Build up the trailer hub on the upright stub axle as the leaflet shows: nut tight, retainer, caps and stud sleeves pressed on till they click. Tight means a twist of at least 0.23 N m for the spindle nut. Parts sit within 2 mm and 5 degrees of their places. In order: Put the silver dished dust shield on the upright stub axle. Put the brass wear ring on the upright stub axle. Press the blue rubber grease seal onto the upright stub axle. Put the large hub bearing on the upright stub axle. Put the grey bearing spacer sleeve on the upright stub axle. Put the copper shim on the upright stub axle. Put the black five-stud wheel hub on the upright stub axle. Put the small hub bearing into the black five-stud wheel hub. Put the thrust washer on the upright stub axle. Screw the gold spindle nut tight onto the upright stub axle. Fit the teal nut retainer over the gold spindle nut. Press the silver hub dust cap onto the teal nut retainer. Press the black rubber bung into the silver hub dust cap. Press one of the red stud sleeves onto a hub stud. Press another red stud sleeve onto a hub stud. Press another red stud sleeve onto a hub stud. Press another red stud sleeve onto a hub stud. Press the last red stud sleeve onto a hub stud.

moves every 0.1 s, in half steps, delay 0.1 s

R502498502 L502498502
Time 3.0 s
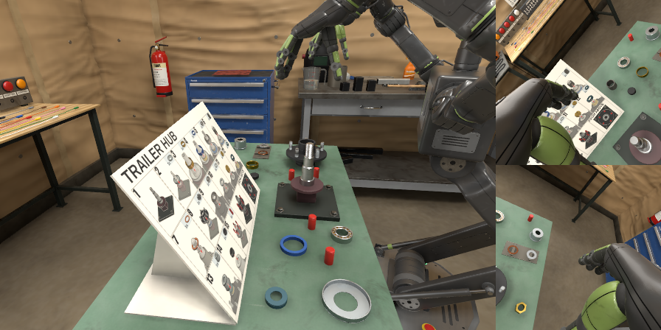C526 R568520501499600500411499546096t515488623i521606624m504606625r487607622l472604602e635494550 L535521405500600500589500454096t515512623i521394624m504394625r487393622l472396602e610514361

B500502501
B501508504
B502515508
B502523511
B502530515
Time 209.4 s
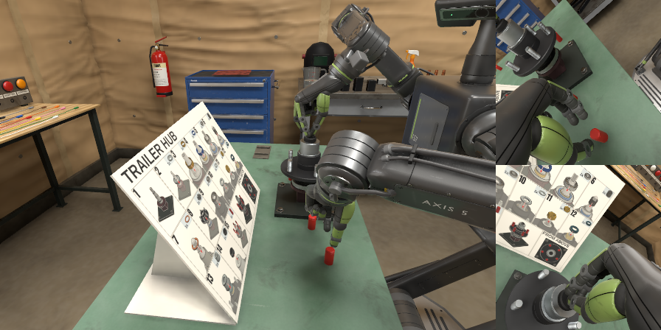C526 R538556410499600499404499527000t515541624i523549625m506549625r490541561l479540555e576498480 L541587355500600500485500401026t515474624i523433625m506433625r490460566l479461560e594539289

Rr500500497l500500498
Rr499501497l500501498
L498502502
L496514502
Rr500501499l500501499 L494528503
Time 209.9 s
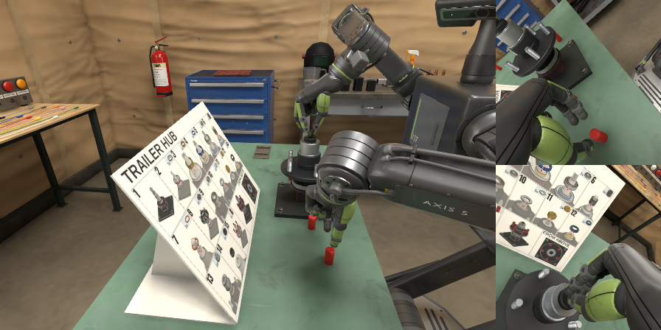C526 R538556409499600499404500527000t515542624i524549625m507549625r490542557l478541552e576498480 L541589355500600500485500401026t515474624i523433625m506433625r490460566l479461560e594540289

L494538503
L496540500
L498532500
L498522502
L498512502
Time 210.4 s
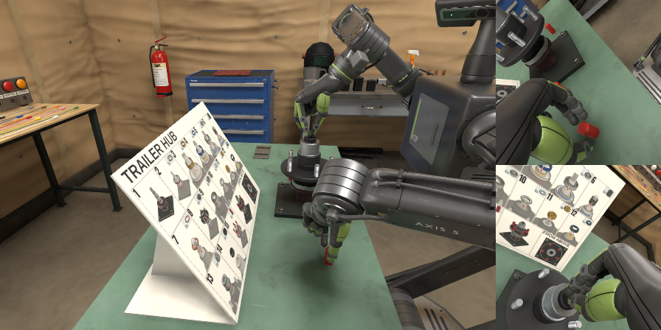C526 R538556409499600499404500527000t515542624i524549625m507549625r490543556l478542551e576498480 L540598355500600500485500401026t515474624i523433625m506433625r490460566l479461560e593540289

hold
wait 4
L496500502
L494500503
L496500502498500498500
hold
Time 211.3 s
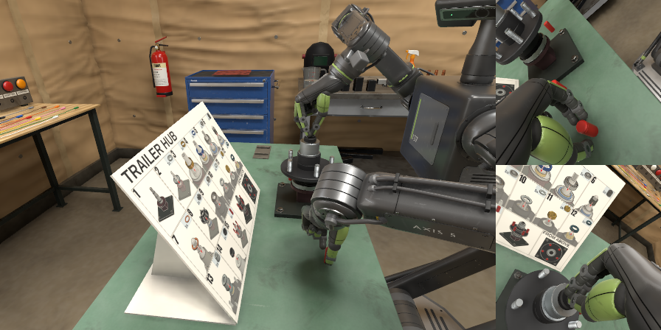C526 R538556409499600499404500527000t515542624i524549625m507549625r490543556l478542551e576498480 L539599355500600500485500401026t515474624i523433625m506433625r490460566l479461560e592540290

hold
R503498512
R508480523t501504498i500501500m500501499r500499502l500499501
R519490553502504500500t500492500i500510501m500510500r500499504l501498505
R533518577502506500500t500485500i500515500m499514500r500499506
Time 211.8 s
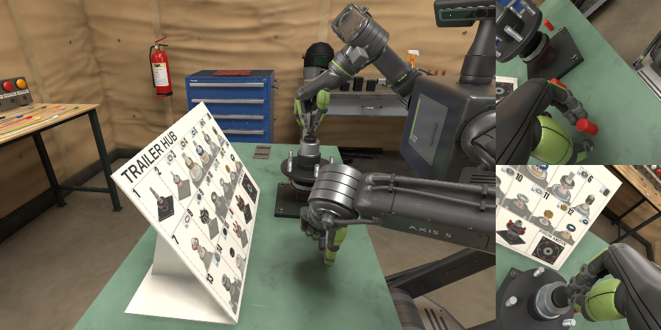C526 R539555415500600500404500528000t515542623i524552625m507553625r490542558l478541553e578497485 L539599355501600500485500401026t515474624i523433625m506433625r490460566l479461560e592540290

R538546583500508500500t500485501i500514500m500515501r500499504l500499503
R535566575500508500500i500510500l500500502
R530576570502508500500m500504500r500500502e502518544
R528576566502510498500r500500502l500500502e501518538
R528574564502510498500r500500502
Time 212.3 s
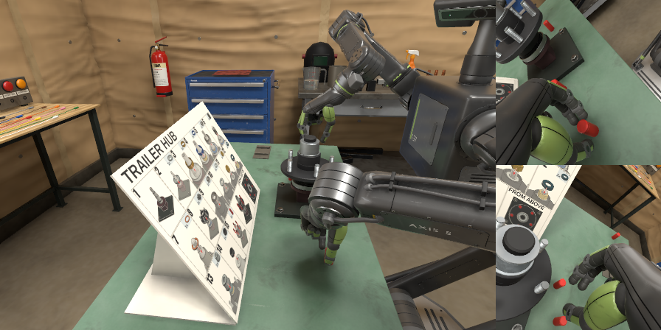C526 R548572435500600500407500536025t515527624i524567626m507567625r490541563l478540557e580501500 L539599355500600500485500401026t515474624i523433625m506433625r490460566l479461560e592540290

R527572560502508500500r500500502l500500502
R520560544r500500502
R512546525
R505524510r500499501l501499501
hold
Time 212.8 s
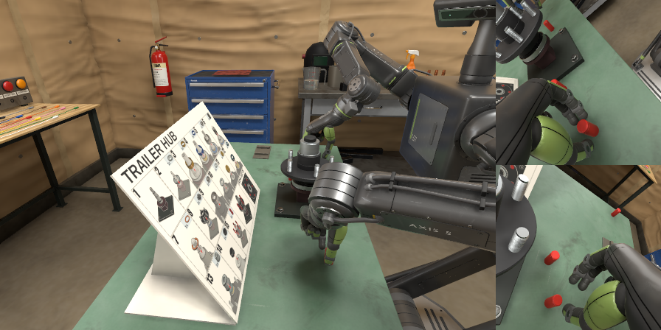C526 R552587445500600501408500539026t515526624i524567626m506567625r490541566l478540559e578508506 L539599355500600499485500401026t515474624i523433625m506433625r490460566l479461560e592540290

hold
hold
L506496503t500494500i500505500m500505500
L508496503500500502500
L506496501i500505500m500505500
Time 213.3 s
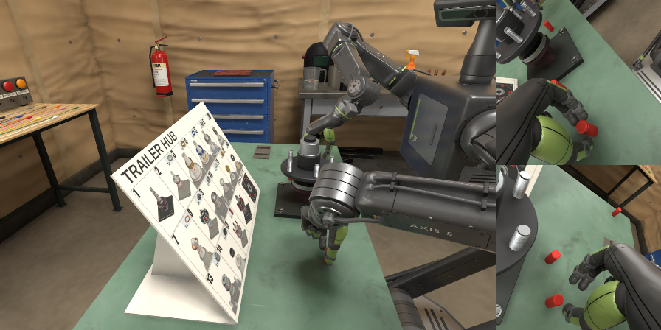C526 R552587445501600501408500539026t515526624i524567626m506567625r490540566l479539560e578508506 L540599355500600500485500401018t515469625i523436626m506436625r490460566l479461560e593540290

Lt500495500i500505500m500505500
L502498502t500496500i500505500m500505500
Lt501500500i500501500m500505500
Lm500503500
Lt501493498i500504499m500501499
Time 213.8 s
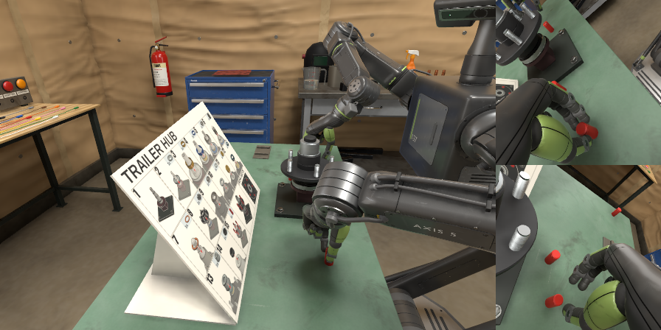C526 R552587445501600501408500539026t515526624i524567626m506567625r490540566l479539560e578508506 L540598355500600500485500401013t515469625i524439626m506442626r490460566l479461560e593541289

Lt500487497i499506498m500502498r500500497l500500498
L502496502t500489497l501500497
L502482502m500503498r500500497
L503462506i499506498m500504498r500500497l501499498
L508440517500506500500r500500497l500500498
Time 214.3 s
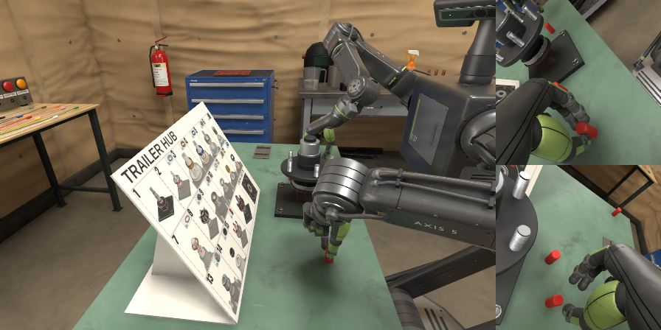C526 R552587445501600501408500539026t515526624i524567626m506567625r490540566l479539560e578508506 L540595355500600500485500401010t515466624i524440626m507441625r490460562l479460556e594540289

L511426533500514500500r500500497l500500498
L515424553500520500500r500500497l500500498
L516428569500522500500t501490497l500499498
L517434581500522500500t502489497i499507498r500499498l500499498
L518440585500522500500t502488497m499505499r500499498l500499498
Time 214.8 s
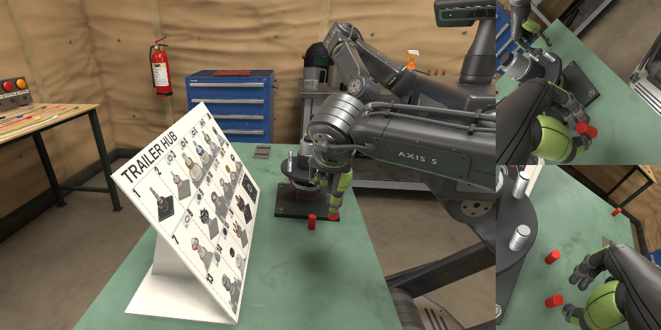C526 R552587445501600501408500539026t515526624i524567626m506567625r490540566l479539560e578508506 L544575370499600500468499405010t515466624i524440626m507442625r490460558l478459553e585526296

L520446587500524500500m499505498l500499498e450446551
L518446589502524500500i498508498r500499499
L518448591502522500500
L518454591502522500500
L518468589500522500500i498508497r499499499e448476567
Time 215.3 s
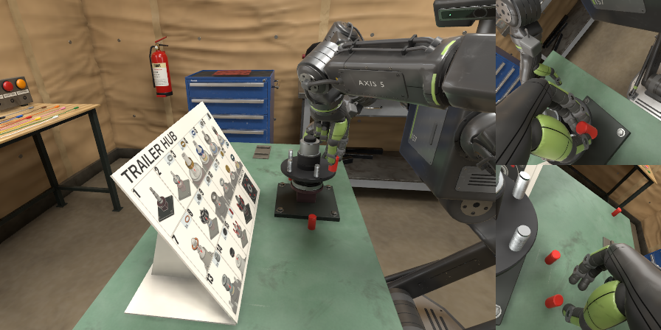C526 R552587445501600501408500539026t515526624i524567626m506567625r490540566l479539560e577507505 L549562395499600500448500415009t515465625i524440626m506442625r490458557l478458551e572511313

L515480583500520500500e449490561
L512494563502514500500e460502546
L508502541502508500500e470512527
L504504518
L502500504
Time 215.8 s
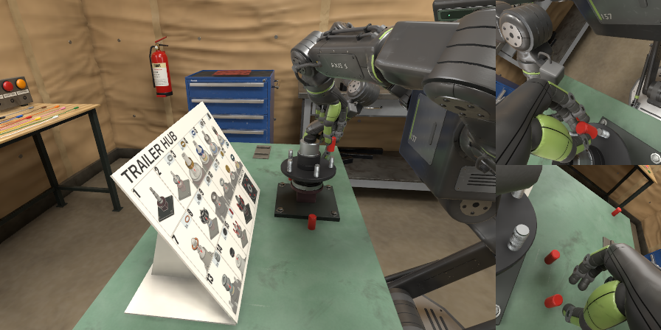C526 R552587445501600501408500539026t515526624i524567626m506567625r490540566l479539560e578507505 L551560410500600500438500422009t515466625i524440626m506443625r490458556l478458551e563511324

hold
hold
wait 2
L504498500
L506498499t501488496m500503499r500499500
hold
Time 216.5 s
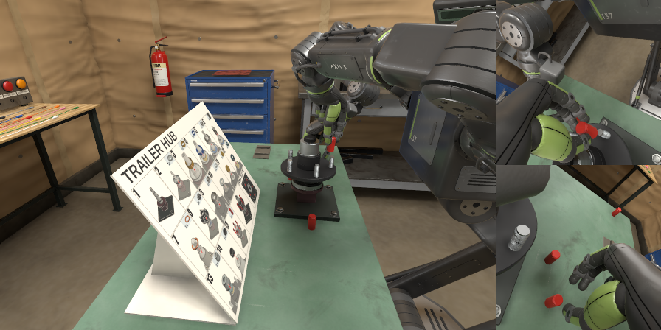C526 R552587445501600501408500539026t515526624i524567626m506567625r490540566l479539560e578507506 L551560409500600500438500421009t515466625i524440626m506443625r490458556l478458551e563511324

hold
hold
L502500500
L504504500500500498500
L504506500500500496500
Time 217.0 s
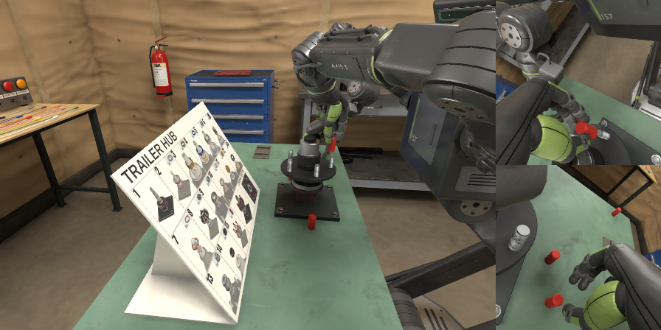C526 R552587445501600501408500539026t515526624i524567626m506567625r490540566l479539560e578507506 L552560409500600500438500421009t514465624i524440626m506442625r490457556l478458551e563511324

L504508498498500496500
L504508498498500496500
L502508500
L502506502500500498500
L502506502
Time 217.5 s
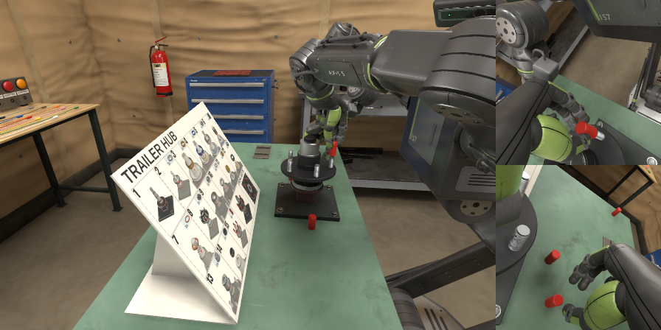C526 R552587445501600501408500539026t515526624i524567626m506567625r490540566l479539560e578507506 L552563409503600499438501421009t514465624i524440626m506442625r490457556l478458551e562512324

L502508502
L502508500
L502506500
hold
Lt502489497i498509497
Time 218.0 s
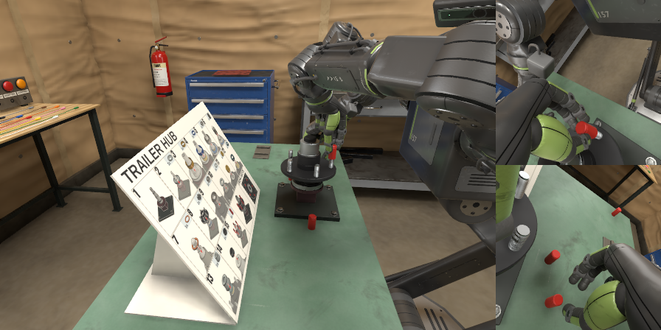C526 R552587445501600501408500539026t515526624i524567626m506567625r490540566l479539560e578507506 L552565409504600499438502421009t514465624i524440626m506442625r490457556l478458551e561513324

hold
hold
L502510502t503483494i498512496m500506498
L504522502t503480493i498513495m500507497
L504526502
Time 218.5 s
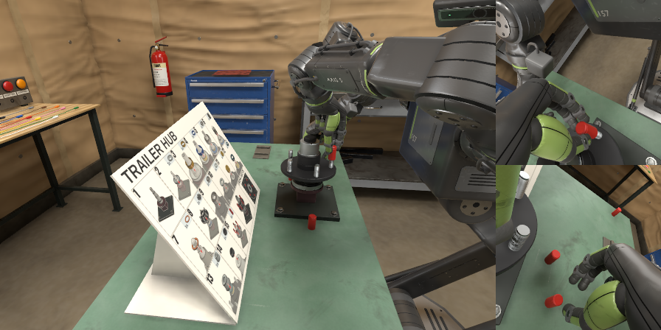C526 R552587445501600501408500539026t515526624i524567626m506567625r490540566l479539560e578507506 L552567409504600499438502421009t514465624i524440626m506443625r490457556l478458551e561514324

L502522500
L502516500
L502512500
L502514500
L502518500
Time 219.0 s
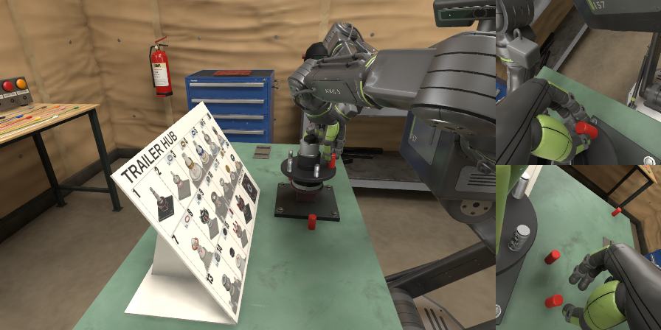C526 R552587445500600501408500539026t515526624i524567626m506567625r490540566l479539560e578507506 L552572409504600500438502421008t514465624i524441625m506443625r490457556l478458551e560515324

L502516500
Lt503480492i498511496m500507496
hold
hold
L502512500t502485495i498508498m500506498
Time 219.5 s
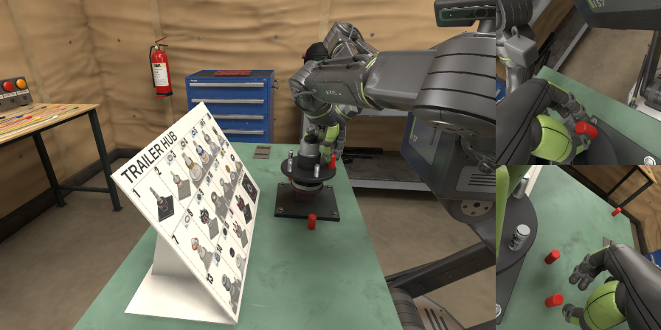C526 R552587445500600501408500539026t515526624i524567626m506567625r490540566l479539560e577508506 L552572409503600500438502421008t514465624i525441625m506443624r490457556l478458551e560516323

L502508500t501495499i499503500m500502500
L502506500t500501500i500499500m500499500
L502504500t500503500i500497499m500497500
L502500500t500505500i500495499m500495500
L502496500t501505500i499495500m500493501r500502505l500502504
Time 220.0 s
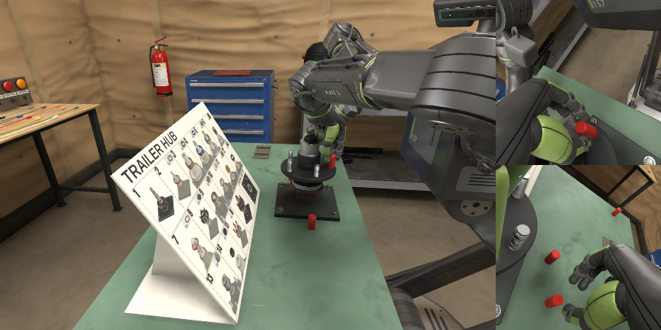C526 R552587445501600501408500539026t515526624i524567626m506567625r490540566l479539560e578508506 L552572409503600499438502421013t514468624i525438625m506441624r490457556l478458551e560515324

L502484500m500494501r500501504l500501503
L502474502i499499500r500502507l501502506
L502470502r500500504l501500503
L502470502r500500503l500500503
L502480502r500500502l500500502
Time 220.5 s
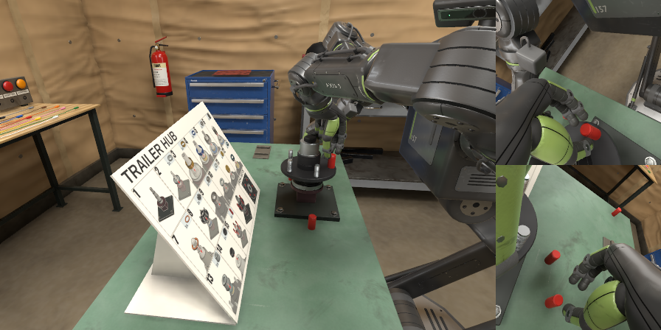C526 R552587445501600501408500539026t515526624i524567626m506567625r490540566l479539560e578507506 L552567409504600499438502421023t515472624i524435625m506435625r490459563l479460557e561513324

L504492502r500500502l501501502
Lt500499500l501500501
L502498502r500501501l500500501
R502502500 Lr500501501l500500501
R502514500500502500500
